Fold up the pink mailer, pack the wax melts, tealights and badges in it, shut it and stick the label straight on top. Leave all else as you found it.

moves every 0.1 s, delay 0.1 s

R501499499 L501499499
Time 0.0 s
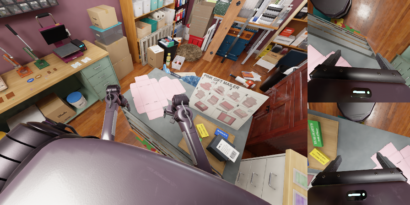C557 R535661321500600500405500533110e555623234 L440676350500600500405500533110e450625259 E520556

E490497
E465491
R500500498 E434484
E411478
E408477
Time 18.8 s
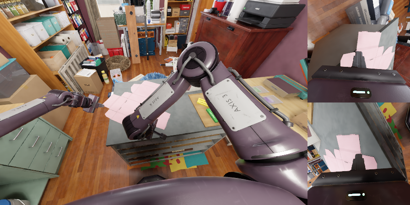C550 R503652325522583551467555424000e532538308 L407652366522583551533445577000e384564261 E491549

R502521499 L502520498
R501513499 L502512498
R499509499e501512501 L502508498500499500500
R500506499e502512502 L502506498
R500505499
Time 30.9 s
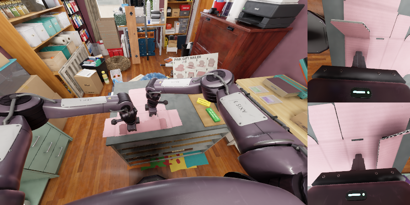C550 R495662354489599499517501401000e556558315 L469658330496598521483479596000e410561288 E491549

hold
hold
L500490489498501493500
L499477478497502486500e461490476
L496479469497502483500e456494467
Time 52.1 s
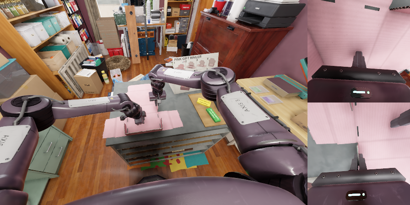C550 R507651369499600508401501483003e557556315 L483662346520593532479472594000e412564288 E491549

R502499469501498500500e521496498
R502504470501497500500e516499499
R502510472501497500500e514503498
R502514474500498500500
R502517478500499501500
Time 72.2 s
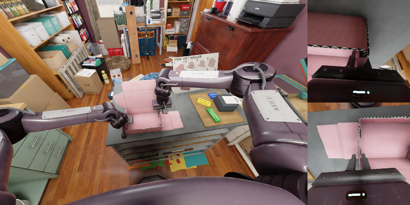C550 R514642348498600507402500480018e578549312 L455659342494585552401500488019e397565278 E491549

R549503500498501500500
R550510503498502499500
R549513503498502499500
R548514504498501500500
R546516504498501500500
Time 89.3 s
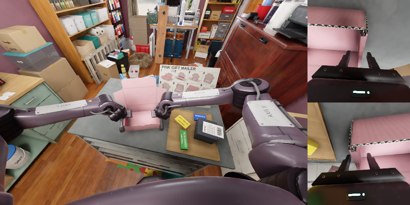C550 R511653353495585553401500490051e583561309 L454648347496585552400501491050e396560276 E491549

R518458492497496499500 L495465496493532502500
R532472487494491498500 L493475496491545503500
R544487484490485498500 L492480494491550504500
R550498481487480497500 L490482492492551506500
R552503480486478496500 L489485491494551508500e508480507
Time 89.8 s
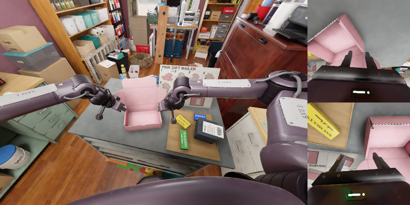C550 R524634348490589544403501476087e601552301 L451630346521591535416499554040e388549268 E491549

R552504480487477494500 L487486491496551509500e515476513
R551504479487477493500 L485486490498551509500e519475515
R547503481488480493500 L485486490499550510500e520478515
R529501487493488495500 L485487490501550510500e520477512
L485487490503551510500
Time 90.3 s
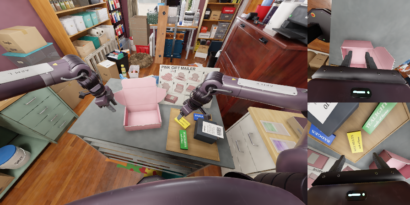C550 R551636338488598516421500438087e618551284 L443622341523597504499496600040e394537273 E491549

L484485492506551509500
L484485496507551507500
L486485501508551506500
L489485507510551505500e507480495
L493486512511550502500e501490496
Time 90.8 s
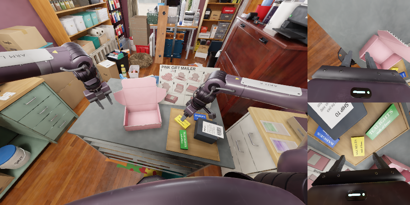C550 R553636337489598514423500436087e618550284 L435614339507600500584494555040e399524273 E491549

L495487516510550500500e497500497
L495489517510551498500e495506498
L496489518510551496500e495508500
L496490517510550494500e498507503
L497490517509550493500
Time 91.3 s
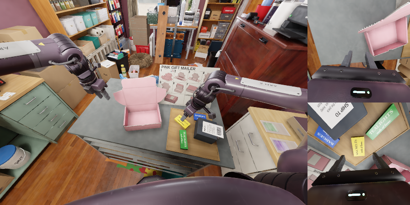C550 R553636337489598514423500436087e618550284 L432607348515598511591491460040e397523270 E491549

L497490517507551492500
L499493519505549491500
L509505521503537493500
L519517521502524495500
L515514512501512497500
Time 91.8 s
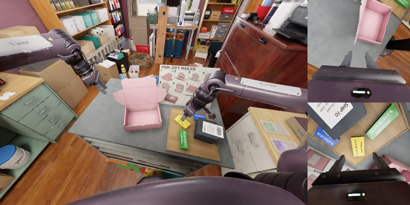C550 R553636337489598514423501436087e618550284 L432605359535594499524490404040e409524280 E491549

hold
hold
hold
hold
hold
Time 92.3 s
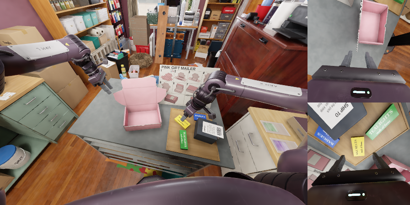C550 R553636336489598514423501436087e618550284 L436608362538593496514490401040e415527285 E491549

R501500500
R501500500
hold
R500499498
hold
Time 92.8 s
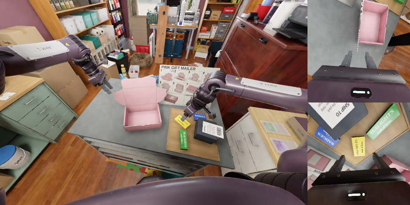C550 R554636337489598514423500436087e618550283 L436608362538593496514490401040e414527284 E491549

hold
R498520501
R497540503
R496546504e487512516
R495543504500501500500e487511516
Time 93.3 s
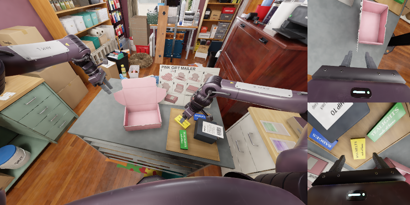C550 R553648338489598513423500436087e615554287 L436608363538593496514490401040e414527285 E491549

R496531503
R498517500
R499506499
hold
hold
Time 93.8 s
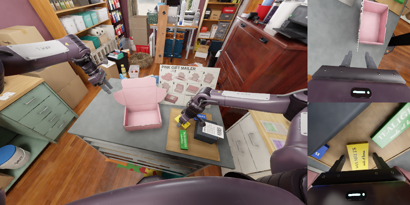C550 R552660339489599513423500436087e613557290 L436608362538593496514490401040e414527284 E491549

R499499500500500500463
hold
hold
R500499498
hold
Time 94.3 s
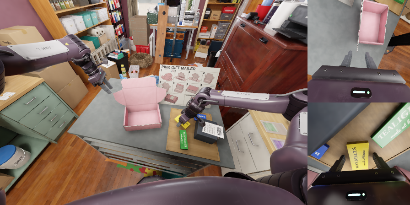C550 R552660339489599513423500436087e612557290 L436608362538593496514490401040e414527284 E491549

hold
hold
hold
R500498499
R500492499500500500493
R499483499
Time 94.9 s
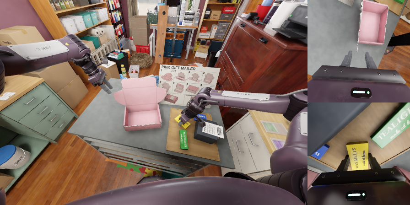C550 R552660339489599513423500436056e613557290 L436608362538593496514490401040e414527284 E491549

R499470499
R499460499
R499455499
R500458499e501484498
R500474499500500499504 Le505506505
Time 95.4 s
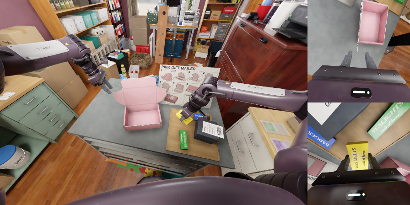C550 R552643339489598514423500437056e616552287 L436608362538593496514490401040e414527284 E491549

hold
hold
R499499499 L500500498
hold
hold
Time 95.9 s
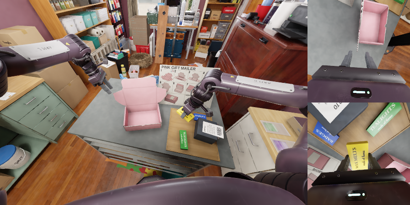C550 R552637339490599513423501437056e616550286 L436608362538593496514490401040e414528285 E491549

hold
hold
hold
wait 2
R499498497
hold
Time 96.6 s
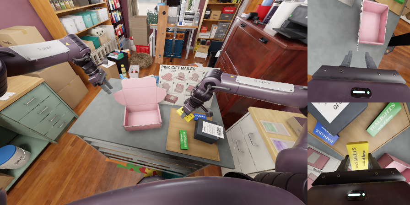C550 R552637339490599514423501437056e616550286 L436608362538593496514490401040e414528285 E491549

hold
hold
R475497502500506500500
R449495504500513500500
R438495504500515500500
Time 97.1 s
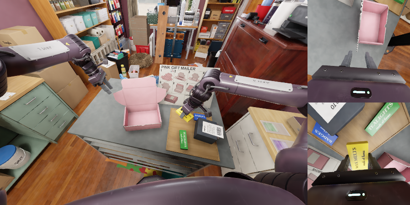C550 R547636340490599514420500440056e613549290 L436608362537593496514490401040e414528285 E491549

R438496504500515500500e450496538
R441497504500515500500
R442498504501516501500
R442500503501516501500
R442501503500515500500
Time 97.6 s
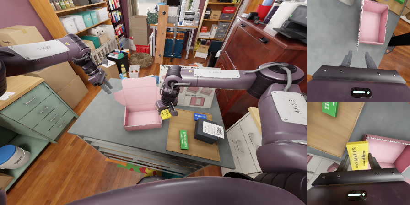C550 R514634342495599516406500466056e586549309 L436608362538593496514490401040e415528284 E491549

R442500505501513500500e437501512
R444503504501510500500
R453517503
R465534501500501501500
R483548501
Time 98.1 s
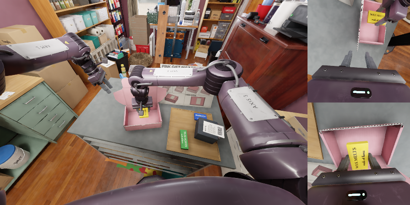C550 R483638345499599517401501487056e553551314 L436607362538593496514490401040e415527284 E491549

R497552500501500501500e486529496
R503538499e492519497
R503521499501500500517
R503508499
R502501499
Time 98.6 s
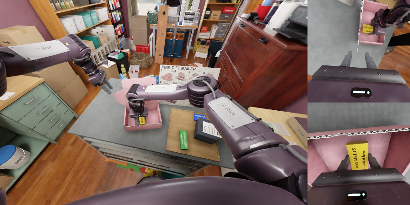C550 R478660345499598517401501487056e544564312 L436608362538593496514490401040e415528284 E491549

hold
hold
hold
R502498498
R501490498
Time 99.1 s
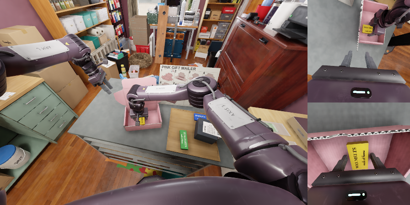C550 R478661345499598518401501487073e545564312 L436608362538593496514490401040e415528285 E491549

R501478499
R501460499
R505448499
R520452497e523474504
R538465496e537477502 Le506502504
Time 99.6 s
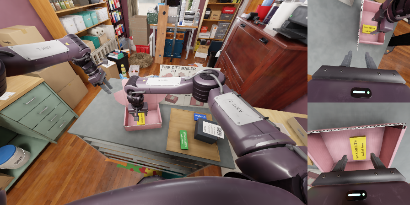C550 R479645345498598518401501487073e549556314 L436608362538593496514490401040e415528284 E491549

R552481495498501500500e545480499
R560493494497503500500e550487495
R561497493497504500500e552494491
R560499492496504500500e548499488
R558499486495505499500e546493484
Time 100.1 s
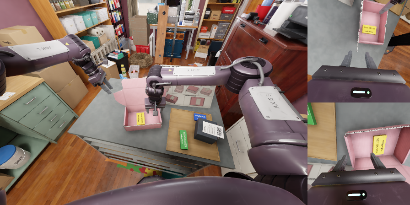C550 R506635343499599515400500491073e575547312 L436608362538593496514490401040e415528284 E491549

R554500478495505499500e542490481
R545501465496505500500e539496479
R536502452496505500500e537502478
R531502447496505499500e530502479
R528503448496505499500e528501478
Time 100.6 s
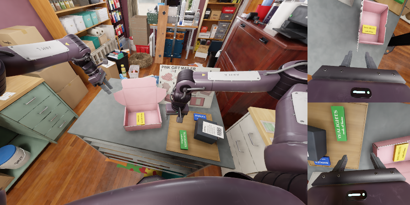C550 R533635327500600507400500500073e600544300 L436608362538593496514490401040e414528284 E491549

R522502458496504500500e523507480
R517502467496503500500e521525482
R516502471497503500500e520532481
R515502476498502500500e516520482
R508500487e507507491 Le504503504
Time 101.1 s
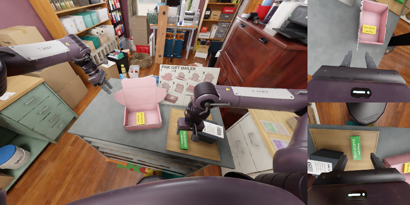C550 R546636306500600501400500508073e615553288 L436608362538593496514490401040e415528285 E491549

hold
hold
hold
hold
R501506515509502499500e500511500
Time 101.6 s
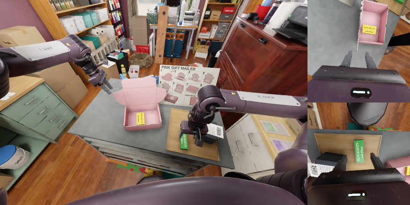C550 R548637303500600500400500508073e617555285 L436609362538593496514490401040e415528285 E491549

R502514529517503498500e500520500
R502524524513503498500e496513504
R500532515506501499500e495509506
R500536510
R501536506
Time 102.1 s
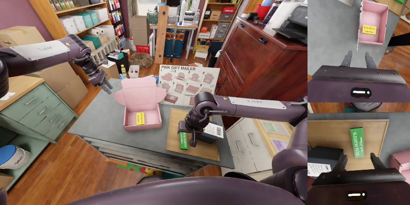C550 R548647313503599517401501512073e616561286 L436608363538593496514490401040e415528285 E491549

R501527504
R501516502501500500463
R500507500
hold
hold
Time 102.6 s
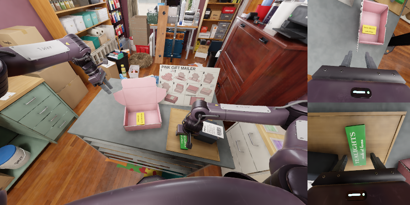C550 R549660316503598517401501512073e614566287 L436608362538593496514490401040e414528285 E491549

hold
hold
hold
hold
hold
hold
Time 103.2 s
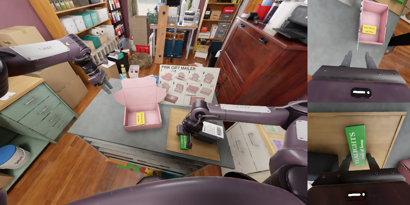C550 R549660316503598518401501511043e614566287 L436608362538593496514490401040e415528285 E491549

R500498499
R500492499
R499483499500500500493
R499471499500500500504
R499460499
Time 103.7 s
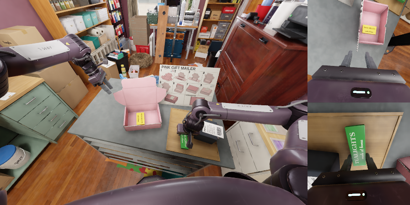C550 R549657316502598518401500511041e615564286 L436608362538593496514490401040e415528285 E491549

R499455499e501478503
R500458499e501476503
R500474499e500487502
Re497496503
R500499499
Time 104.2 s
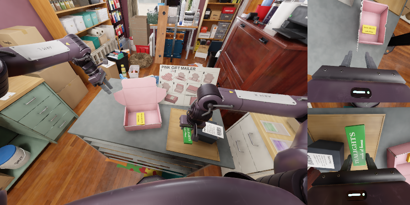C550 R549637316502598518401500511041e616555286 L436608363538593496514490401040e415528285 E491549

hold
hold
hold
R480497512500497500500
R461496526500494500500e465493539
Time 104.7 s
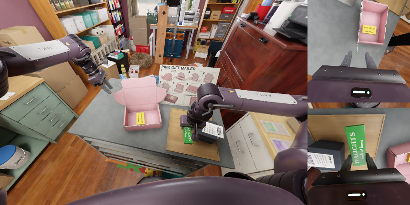C550 R548636316503598518401501511041e616555286 L436608363538593496514490401040e414528285 E491549

R454496531500493500500e456481540
R454496531500493500500e455473534
R456496530500493500500e455477528
R457497530501493501500e456489523
R458499529501493501500
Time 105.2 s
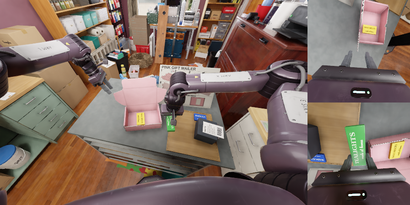C550 R523635334501599517400501497041e594545305 L436608362538593496514490401040e415528285 E491549

R458500529500494500500
R457502530500495500500
R458505529
R468520522501498501500
R480536514
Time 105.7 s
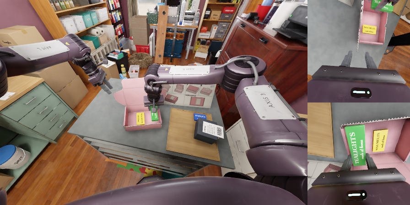C550 R499637350499599517401501488041e568546313 L436608362538593496514490401040e415528285 E491549

R492547506
R500549501
R503537499
R502520498500500500517
R502507498
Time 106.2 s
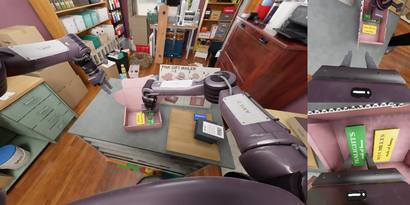C550 R495660353498598517401500488041e559560314 L436608362538593496514490401040e415528284 E491549

R502501498
hold
hold
hold
R501498499
R501490499
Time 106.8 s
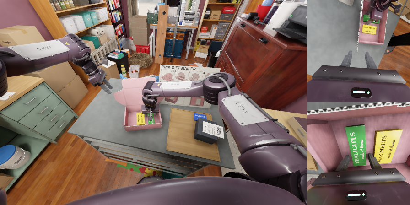C550 R496661353498599517401500488058e559561314 L436608362538593496514490401040e415528285 E491549

R501478498
R501462498e504479501
R503450498e507472500
R515452493e520475498
R530463487500500500530e533481495
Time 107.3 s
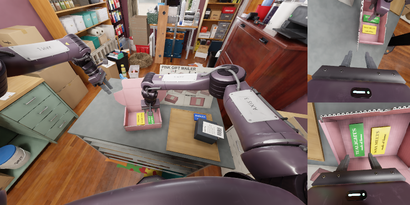C550 R496646353498598517401500487058e562552314 L436609362538593496514490401040e415528285 E491549

R543479482500497500500e544489491
R551492480500492500500e551495486
R554498481500484500500e554496480
R554499483499478500500
R554500489499475499500
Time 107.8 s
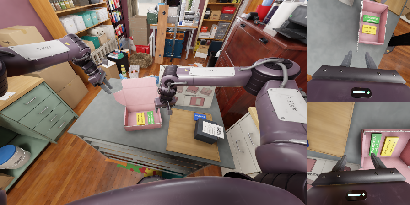C550 R519635344496598518403500474082e588545307 L436608362538593496514490401040e415528285 E491549

R555501495500475499500
R555501499500475500500
R556501501499474500500
R555501501500474499500e524500472
R555501502500475499500
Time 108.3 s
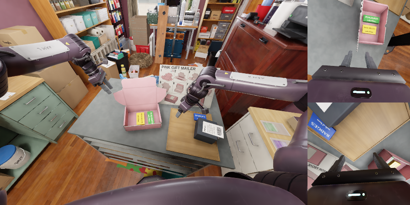C550 R550635343488598513427500432088e614547289 L436608362538593496514490401040e414528285 E491549

R555500502500474500500
R555501501500474500500
R555501501500474499500
R551500501500476499500
R530500500500485499500
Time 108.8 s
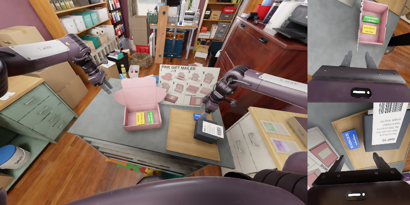C550 R581636344483598506468500405088e623548275 L436608362538593496514490401040e414528285 E491549

R508499499
hold
hold
R499499499
hold
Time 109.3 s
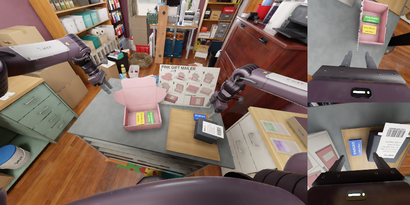C550 R589636345483599503481500402088e624549274 L436608362538593496514490401040e414528285 E491549

R500499499500500500483
hold
hold
hold
hold
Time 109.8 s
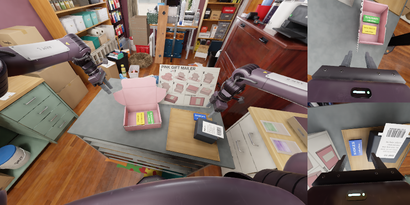C550 R589636345483599503481500402071e623549274 L436608362538593496514490401040e414528285 E491549

hold
R504505501e498498505
R512514506e496499509
R511523507500500501500e494502512
R502530504e494505513
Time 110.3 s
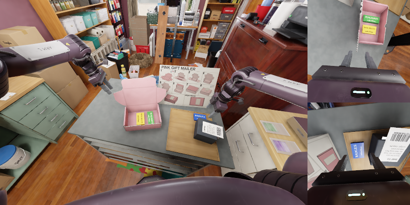C550 R592641347483599503481500402071e623549276 L436609362538593496514490401040e414528285 E491549

R495533501e493508514
R492534500e491507516
R494528499e492507514
R496518499
R498510499
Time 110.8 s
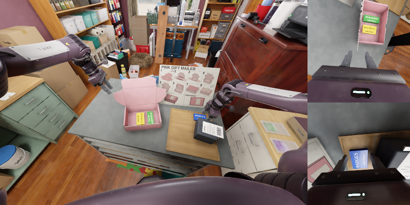C550 R590659348482598503481499402071e619552282 L436608362538593496514490401040e414528285 E491549

R499503499
hold
hold
R499499499500501500480
hold
